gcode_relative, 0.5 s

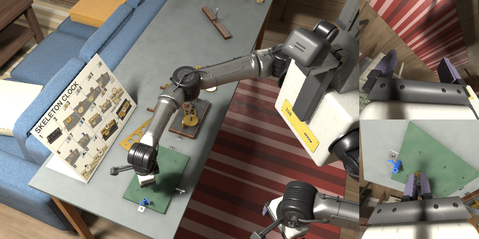R 652 -50 883, 0 0 -100, -6 -100 0, 11. L 377 311 1086, 0 0 -100, 0 -100 0, 94. Base. Camera 731 486 1946, -22 -56 -80, -93 36 0

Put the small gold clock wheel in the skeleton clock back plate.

T1 G91 G1 X-47.9 Y-47.6 Z14.5 A0.0 B0.0 C0.0 S7.4
